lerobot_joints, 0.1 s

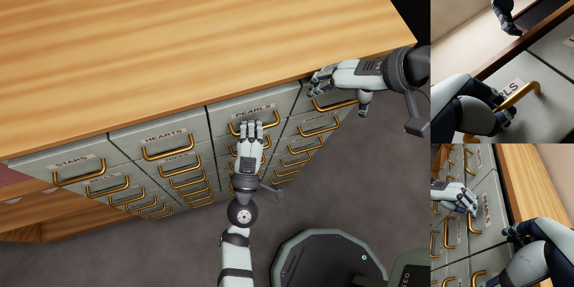R joints 170 43 59 106 83 -29 -33, 417 -240 158, 0 0 -100, 100 0 0, 81, tips 13 -10 103, 18 89 104, 3 89 105, -11 90 102. L joints 95 9 56 81 -55 10 -84, 545 -183 38, 38 -90 -22, -8 21 -97, 0, tips 13 -40 101, 18 -42 105, 4 -35 101, -10 -38 102. Torso joints 674. Camera 466 83 641, 21 -28 -94, -87 -49 -5
{"right_j1.pos": 170.3, "right_j2.pos": 42.6, "right_j3.pos": 59.2, "right_j4.pos": 105.7, "right_j5.pos": 82.6, "right_j6.pos": -29.4, "right_j7.pos": -33.4, "right_grip.pos": 100, "right_thumb_x.pos": 12.5, "right_thumb_y.pos": -10.3, "right_thumb_z.pos": 103.3, "right_index_x.pos": 17.8, "right_index_y.pos": 89.0, "right_index_z.pos": 104.3, "right_middle_x.pos": 3.3, "right_middle_y.pos": 89.5, "right_middle_z.pos": 105.3, "right_ring_x.pos": -10.6, "right_ring_y.pos": 89.9, "right_ring_z.pos": 102.2, "left_j1.pos": 95.3, "left_j2.pos": 8.6, "left_j3.pos": 56.4, "left_j4.pos": 81.3, "left_j5.pos": -54.9, "left_j6.pos": 10.1, "left_j7.pos": -84.0, "left_grip.pos": 0, "left_thumb_x.pos": 12.6, "left_thumb_y.pos": -40.4, "left_thumb_z.pos": 101.2, "left_index_x.pos": 18.1, "left_index_y.pos": -42.2, "left_index_z.pos": 104.8, "left_middle_x.pos": 3.9, "left_middle_y.pos": -35.2, "left_middle_z.pos": 101.5, "left_ring_x.pos": -10.2, "left_ring_y.pos": -37.6, "left_ring_z.pos": 102.1, "t1.pos": 674.3}

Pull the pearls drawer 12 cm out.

{"right_j1.pos": 170.6, "right_j2.pos": 42.7, "right_j3.pos": 59.4, "right_j4.pos": 106.1, "right_j5.pos": 82.7, "right_j6.pos": -29.5, "right_j7.pos": -33.1, "right_grip.pos": 100, "right_thumb_x.pos": 12.5, "right_thumb_y.pos": -10.2, "right_thumb_z.pos": 103.3, "right_index_x.pos": 17.8, "right_index_y.pos": 89.0, "right_index_z.pos": 104.3, "right_middle_x.pos": 3.3, "right_middle_y.pos": 89.5, "right_middle_z.pos": 105.3, "right_ring_x.pos": -10.6, "right_ring_y.pos": 89.9, "right_ring_z.pos": 102.2, "left_j1.pos": 97.7, "left_j2.pos": 12.8, "left_j3.pos": 54.6, "left_j4.pos": 90.3, "left_j5.pos": -57.0, "left_j6.pos": 12.2, "left_j7.pos": -87.7, "left_grip.pos": 0, "left_thumb_x.pos": 19.0, "left_thumb_y.pos": -70.1, "left_thumb_z.pos": 79.6, "left_index_x.pos": 15.1, "left_index_y.pos": -20.5, "left_index_z.pos": 92.0, "left_middle_x.pos": 4.5, "left_middle_y.pos": -31.4, "left_middle_z.pos": 99.2, "left_ring_x.pos": -10.4, "left_ring_y.pos": -39.0, "left_ring_z.pos": 102.4, "t1.pos": 674.7}
